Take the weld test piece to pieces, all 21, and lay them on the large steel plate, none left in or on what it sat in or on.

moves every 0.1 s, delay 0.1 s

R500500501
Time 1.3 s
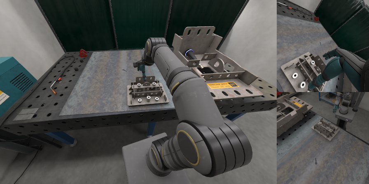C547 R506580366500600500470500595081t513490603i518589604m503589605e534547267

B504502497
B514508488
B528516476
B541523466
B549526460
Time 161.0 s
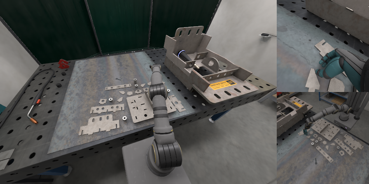C547 R540646431460589522590533529019t513523604i518555605m504555605e526584333

R491458462504501492500
R484469444504501492500
R479484430504501491500
R478494425504501490500
R478500423504501490500
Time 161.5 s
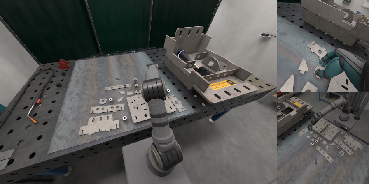C547 R535633411470591529593521530020t512523604i518556605m504555605e517563316

R478501424504501489500
R478502425503501490500e512474438
R478503428503501491500
R482506440502501493500
R487508456502500495500
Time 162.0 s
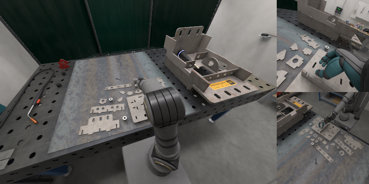C547 R525634378484592536595505530020t512523604i518556605m504555605e517549288

R493507476
R497504490500500498500
hold
R500500500
hold
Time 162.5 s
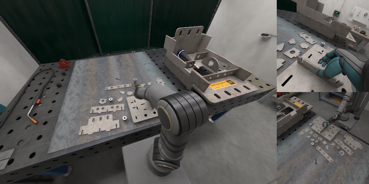C547 R523636369488592537595500530020t512523604i518556605m504555605e526547283

hold
R502506500
R503513500
R503517500
R501517500
R501512500
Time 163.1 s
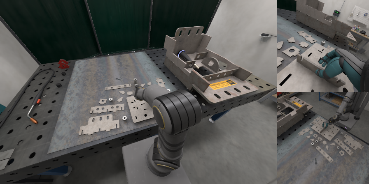C547 R523639369488592537595500530020t512523604i518556605m504555605e522548284

hold
hold
Rt500502500i500497500m500498500
Rt500505500i500495500m500495500
Ri500494500m500495500
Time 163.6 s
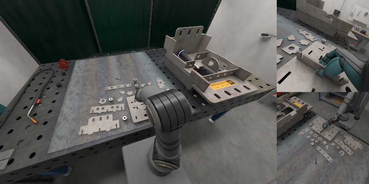C547 R523642369488592537595500530018t513524604i518554606m504554605e519548285

Rt500504500i500494500m500495500
Rt500504500i500494500m500495500
Rt500504500i500494500m500495500
Ri500494500m500495500
Rt500499500i500496500
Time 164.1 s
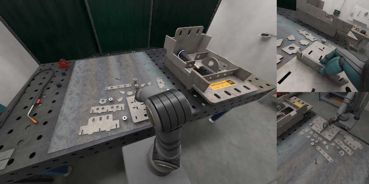C547 R523642369488592537595500530004t513530605i518546606m504547606e519548285

Rt501506498i499494498m500498499
Rt502514494i499491495m500497497
Rt502521492i499489494m500496497
R500498500t502519492
R500495500t502518493i499487494m500494497
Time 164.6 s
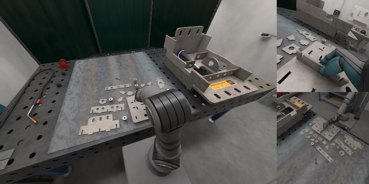C547 R523643369488592537595500530001t513531604i518544605m504545605e519548285

R500491500
R500489500
R500486500
R500484501
R500487501
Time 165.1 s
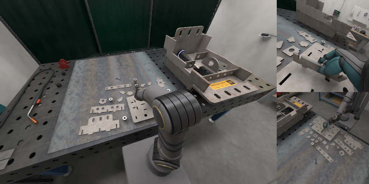C547 R523638369488592537595500530001t512530604i523542605m503546605e523547283

R500492500
R500497500
Rt504519493
hold
hold
